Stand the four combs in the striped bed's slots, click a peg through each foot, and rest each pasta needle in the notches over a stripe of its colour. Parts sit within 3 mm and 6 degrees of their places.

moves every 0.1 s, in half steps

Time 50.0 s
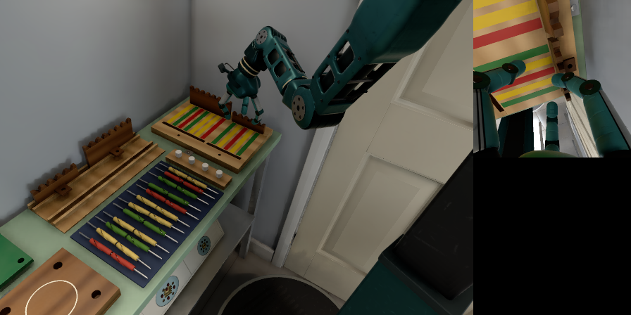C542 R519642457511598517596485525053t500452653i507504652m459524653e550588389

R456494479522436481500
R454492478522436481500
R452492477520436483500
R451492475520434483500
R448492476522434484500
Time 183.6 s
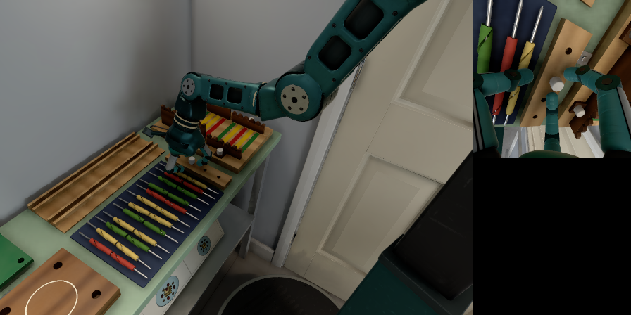C542 R482656412508595529557472577043t500465641i524514653m477513652e537571374

Ri492495500m507496501
Ri493496501
Ri493496501m507496501
Ri491495499m509495499
Ri490494497m510494498
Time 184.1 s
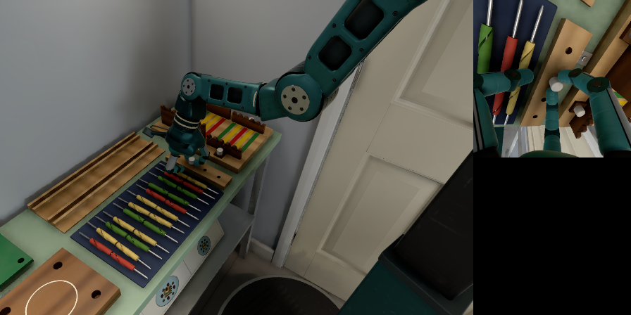C542 R482656412508595529557472577030t500465641i515509654m485509654e538571374

Ri489494496m510494497
Ri489493496m512493496
hold
Ri489494495
hold
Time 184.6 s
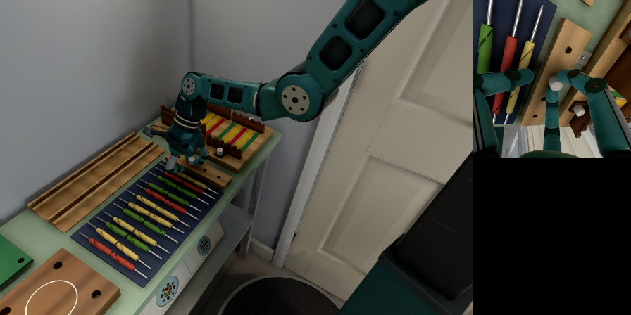C542 R482655412508595529557472577029t500465641i515508655m486508655e538571374

hold
R500498500
R500492500
R499484502
R499478502
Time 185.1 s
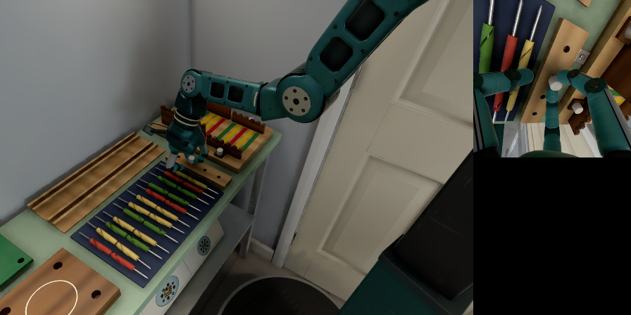C542 R482653412508595529557472577029t500465641i515508655m486508655e538571373

R500472500
R500470500
R500480500
hold
hold
R500500500
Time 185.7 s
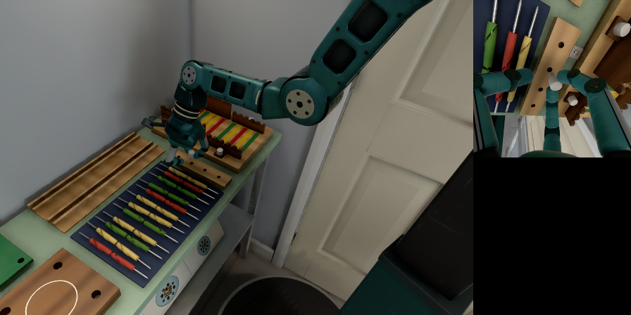C542 R482649412508595529557472577029t500465641i514508655m486508655e540571372

R500496503
R503480510
R505460524
R509444552
R511434578
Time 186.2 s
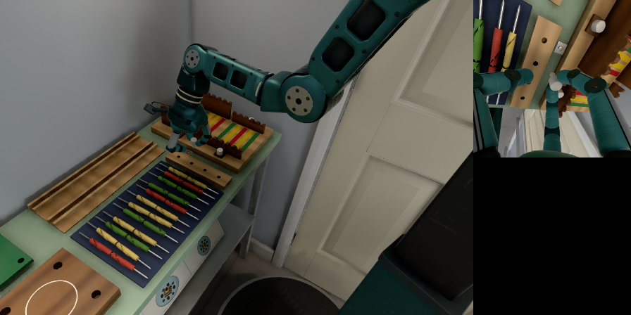C542 R484640420508595529557472577029t500465641i514508655m486508655e540571374

R514428598
R515424606498500499500
R516420612
R518422612
R518422612
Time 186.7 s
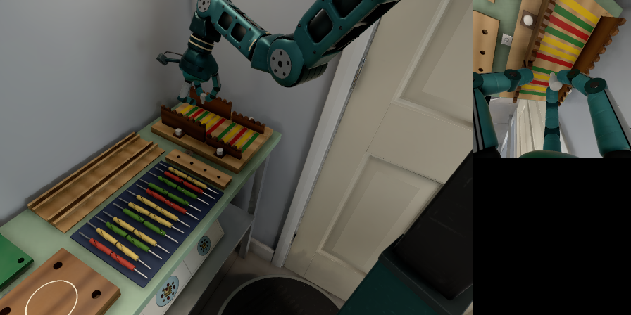C542 R488620447508596528557473577029t500465641i514508655m486508655e534564390

R517420613498502499500
R517418613
R520420610498500499500
R518428599
R514438584
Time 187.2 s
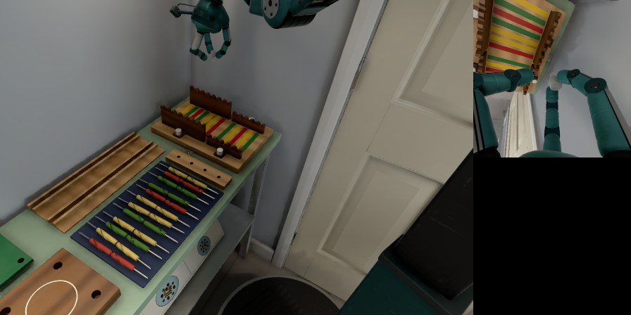C542 R492602472508596526557474578029t500465641i514508655m486508655e530546413

R509450564
R506462545
R503478522
R501492508
hold
hold
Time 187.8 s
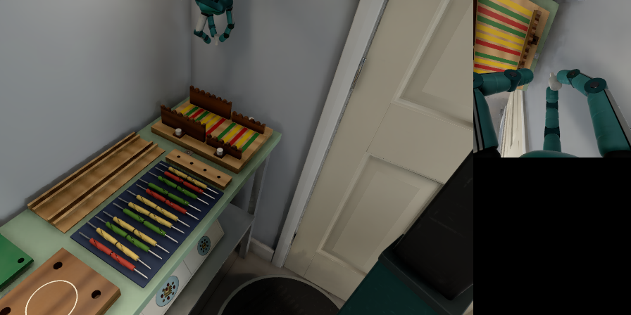C542 R493594482508596527557474577029t500465641i514508655m486508655e528535422

hold
R500506500
R500516500e500514500
R500528500e500530500
R500540500e500542500
R500548500e500542500
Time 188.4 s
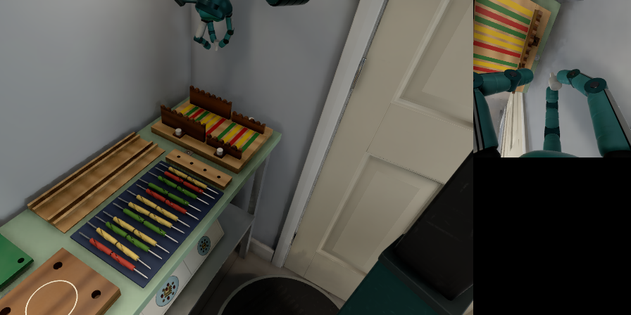C542 R493600482508596527557473577029t500465641i514508655m486508655e528540422

R500554500e500542500
R500548500e500542500
R500542500e500542500
R500538500e500542500
R500540500e500542500
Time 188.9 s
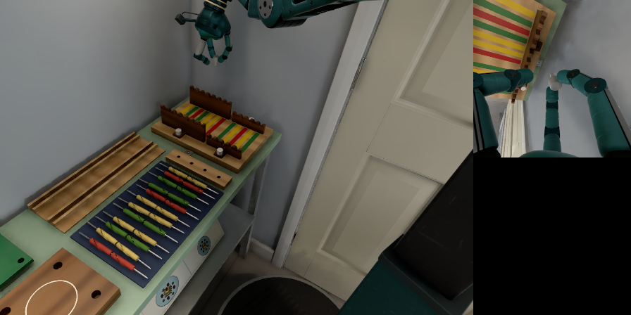C542 R493612482508596527557473577029t500465641i514508655m486508655e528551422

R500544500e500542500
R500542500e500542500
R500540500e500542500
R498540499e500542500
R498540499e500542500
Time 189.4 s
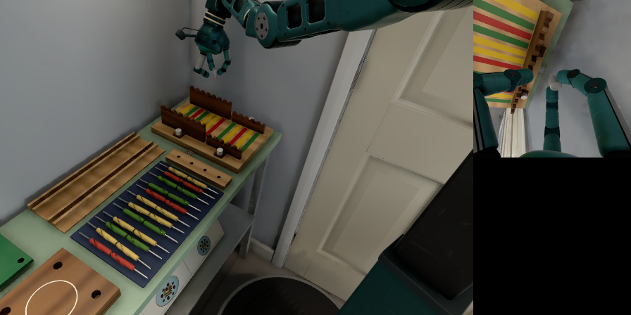C542 R493622482508596527557473577029t500465641i514508655m486508655e528562422

R500542500e500542500
R500540500e500542500
R500542500e500542500
R500542500e500542500
R500544500e500542500
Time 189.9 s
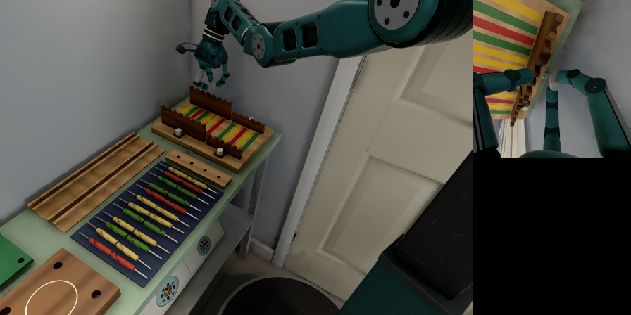C542 R493632482508596527557473577029t500465641i514508655m486508655e528572422

R500540500e500542500
R500536500e500542500
R501530498e500542500
R501518498e500530500
Re499514502
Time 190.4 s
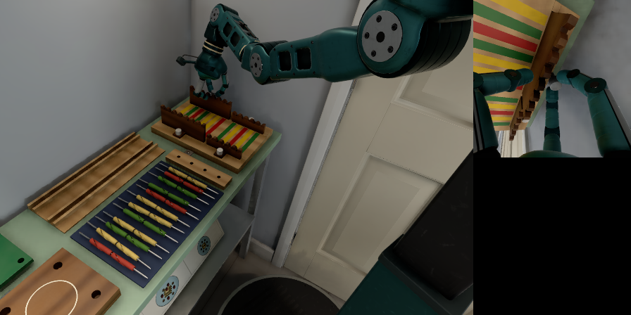C542 R493642482508596527557473577029t500465641i514508655m486508655e528583422

hold
R500500500
R500502500
hold
R500506500
R497518500
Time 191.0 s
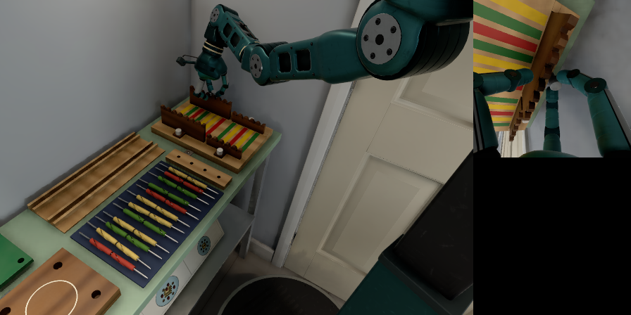C542 R493642482508596527557473577029t500465641i514508655m486508655e528583422

R497530500
R499530502
R502522501
R502510501
hold
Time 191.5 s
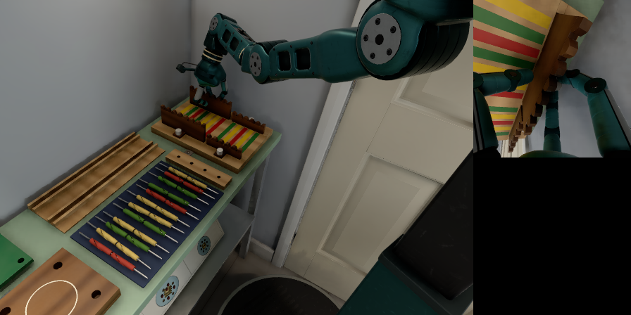C542 R493648482509596527557473577029t500465641i514508655m486508655e528582422

hold
R497502500
hold
R497504500
R500508500
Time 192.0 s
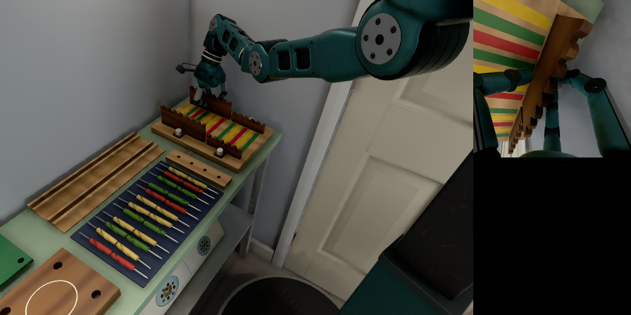C542 R493648483508596527558473577029t500465641i514508655m486508655e528581422

R501510498
R500508500
hold
R498506499
hold
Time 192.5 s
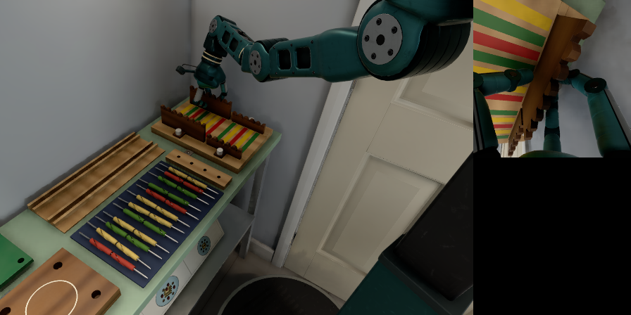C542 R493649483508596527557473577029t500465641i514508654m486508655e528581422

hold
R501502498
R501500498
R503498500
R503496500
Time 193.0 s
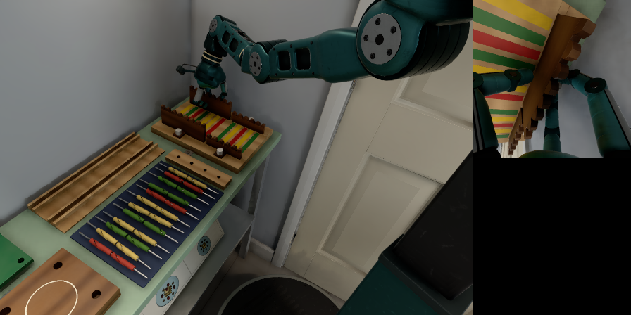C542 R493649483508596527557473577029t500465641i514508654m486508655e528582422

hold
hold
hold
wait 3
R501504498
R501508498
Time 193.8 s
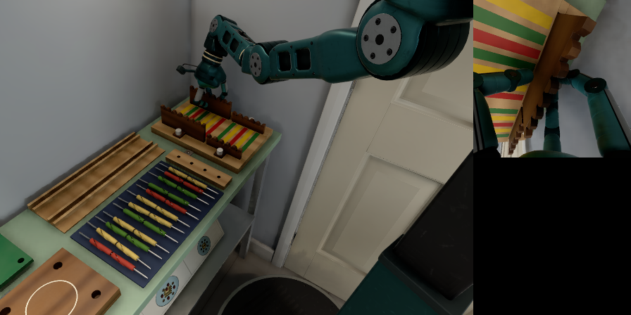C542 R493649482508596527557473577029t500465641i514508654m486508655e528582422

R500510500
R500508500
hold
hold
hold
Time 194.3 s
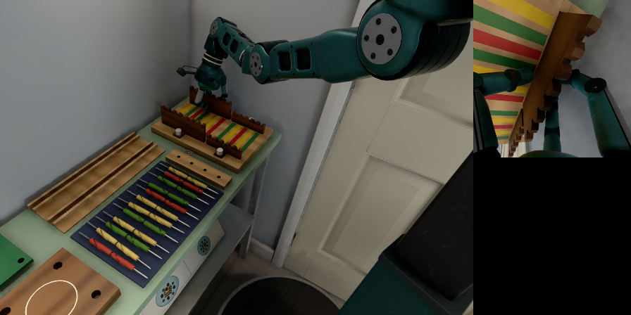C542 R493650482508596527557473577029t500465641i514508654m485508655e528582422

R500506500
R500510500
R500510500
R500510500
R499508502
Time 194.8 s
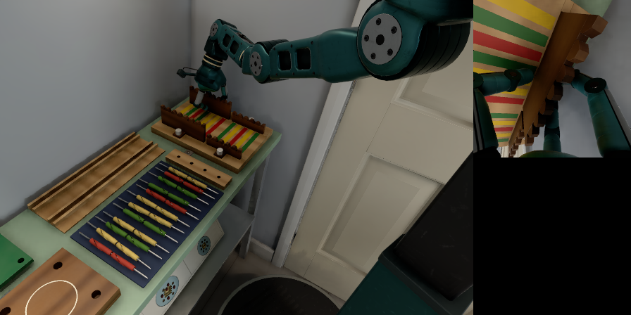C542 R493652482508596527557473577029t500465641i514508654m486508655e528582422

hold
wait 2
R498506499
R498508499
hold
hold
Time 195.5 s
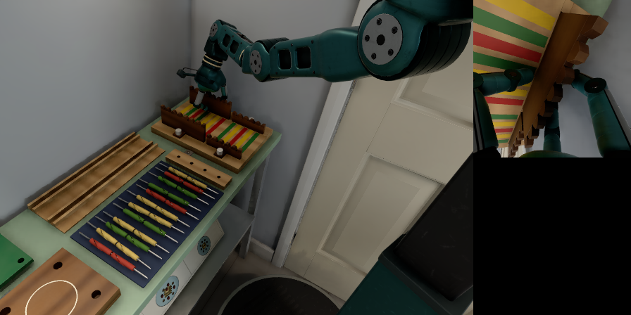C542 R493652482509596527558473577029t500465641i514508654m486508655e528581423

Ri507504500m493504500
Ri507504499m493504499
hold
Ri508505499m493504500
Ri505503500m496502500
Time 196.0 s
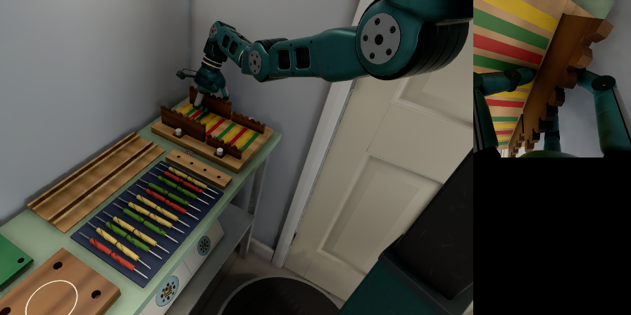C542 R493653482508596527557473577040t500465641i521512653m479512654e528581423

Ri503502500m498501499
hold
hold
Rm500500499
Ri500500499
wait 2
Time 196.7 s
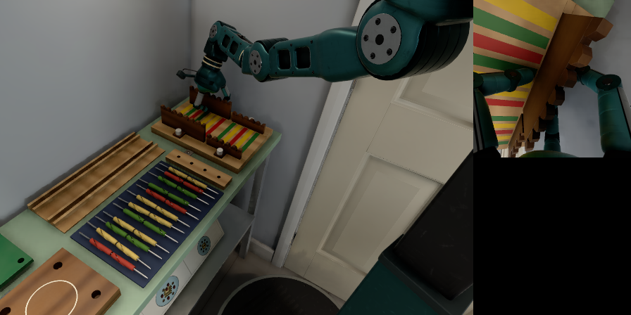C542 R493653482508596527557473577043t500465641i524514652m477513653e528581423

R500490500
R500480500
R504478495
R511484488
R516494485
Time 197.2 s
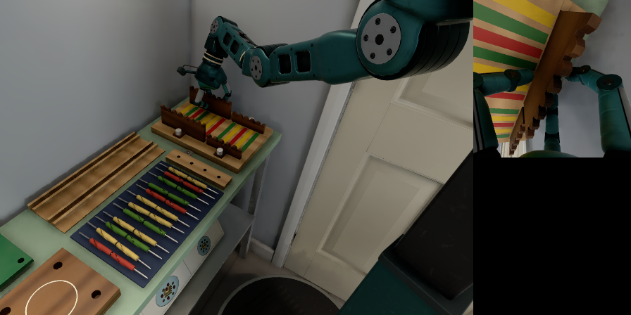C542 R494649481508596527557473577043t500465641i524514652m477513653e529585421

R518500483
R515506486
R509512492
R504516495
R502522497i498499501
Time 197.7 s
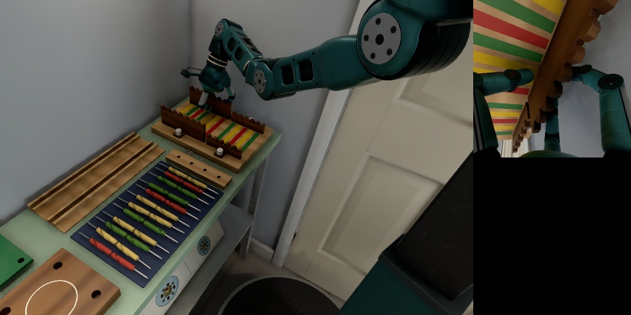C542 R497650479508596528558473577044t500465641i526515652m477513653e531590417

R502524497i495497501
R504528498i493496501
R504528498
R505528496i496498501
Ri497498501
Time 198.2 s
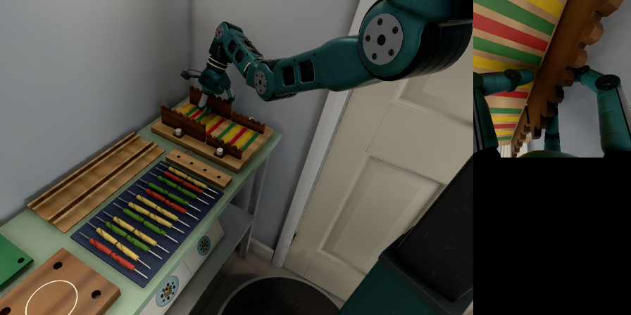C542 R496651479507595530558472577043t500465641i523513653m477513653e532590417

hold
hold
R506516495
R506504495
R505494496i498499500
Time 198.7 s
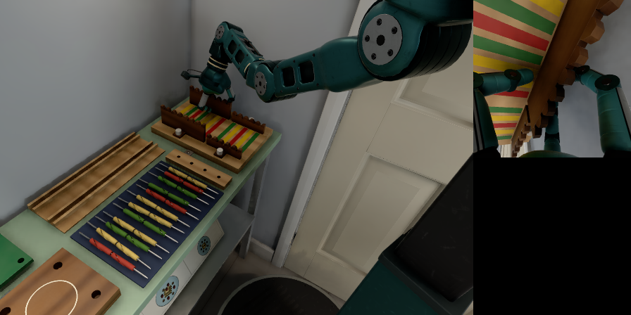C542 R497651479507595529558472577043t500465641i524514654m477513653e532591417

R505488496
R504486498
hold
hold
hold
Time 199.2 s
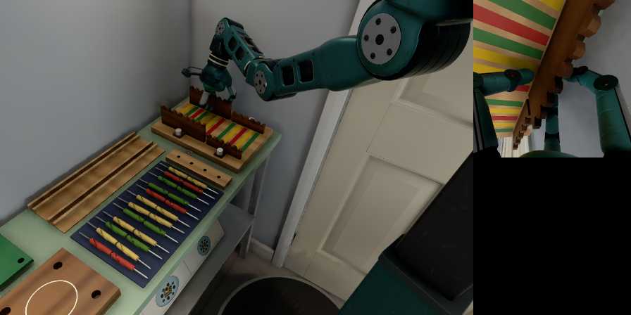C542 R498649479508596527558473577041t500465641i522513653m477513653e532590417

hold
hold
R500496500
R500482500e499482502
R500464500e499464502
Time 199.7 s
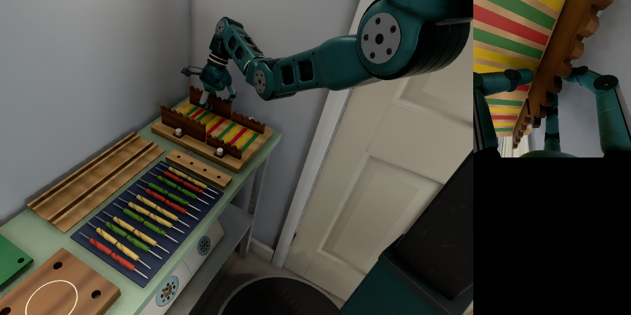C542 R497648479508596527557473577041t500465641i522513653m477513653e532589418

R500450500e499452502
R501448498e500452500
R500446500e500452500
R500454500e499454502
R500470500e500458500
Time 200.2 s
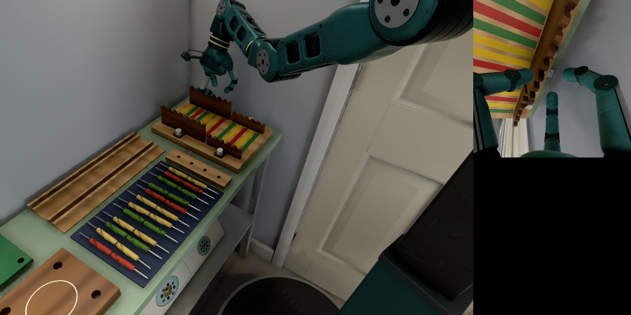C542 R497634479508596527557473577041t500465641i522513653m477513653e532577418

hold
hold
hold
hold
hold
Rt500499500m498501500
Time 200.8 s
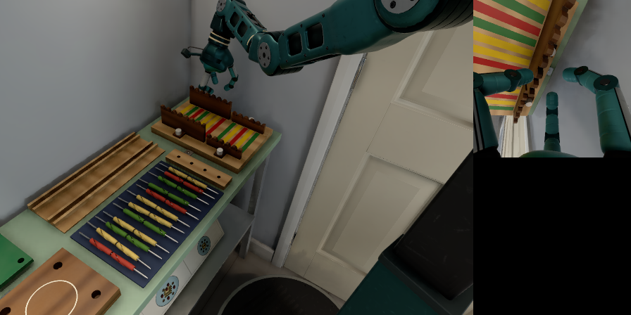C542 R497633479508596527557473577041t500465641i522513653m477513653e532574418

Rt500491506i510506503m490506503
Rt500474513i527516505m473516505
Rt500463512i541524502m459523502
Rt500462505i541524497m461523497
Rt500478500i528516494
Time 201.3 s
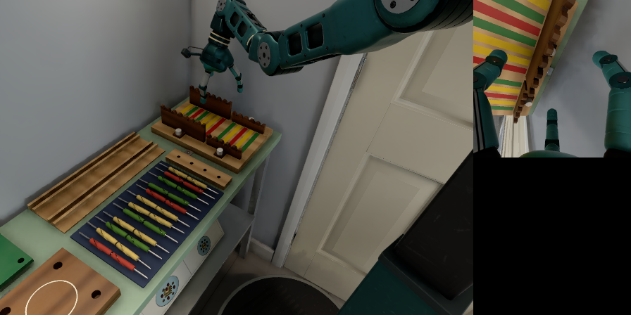C542 R497633479508596527557473577125t500427654i559534657m439535657e532574418

Rt500489498
hold
Rm498501499
hold
hold
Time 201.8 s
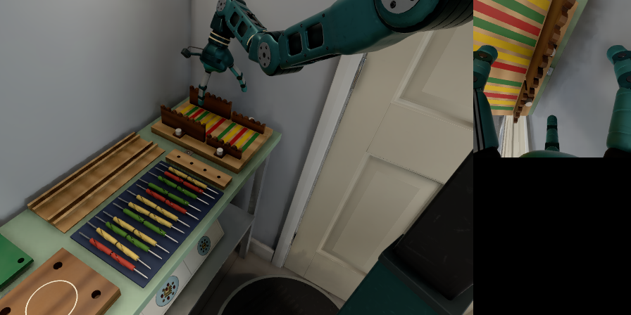C542 R497633479508596527557473577148t500416652i573542652m427542653e532574418

R492498477494498505500t500507500i496498500m503498500
R482498454490496513500t500512500i491495500m508495500
R472502431490494527500t500512500i490494500m510494500
R466508422494492538500t500509500i490494500m509495499
R466510409503490545500t500506500i490494500m509495499
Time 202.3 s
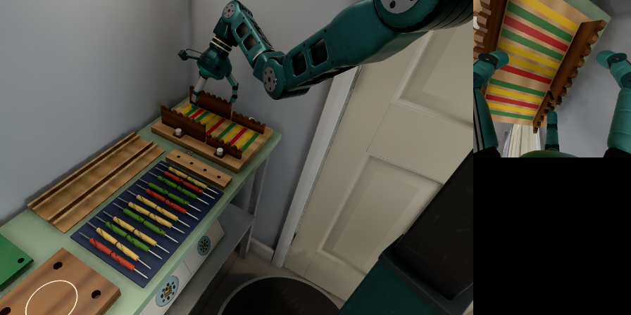C542 R492633466491597521557488581126t500429653i562536653m438536653e536584410

R469510399515492546500t500504500i490494500m509495500
R473510387526494542500t500504500i490494500m510494500
R477512378529494535500t500506500i490494500m511494500
R480516374523496522500t500507500i490494500m510494500
R482522378512498507500t500508500i490494500m510494500
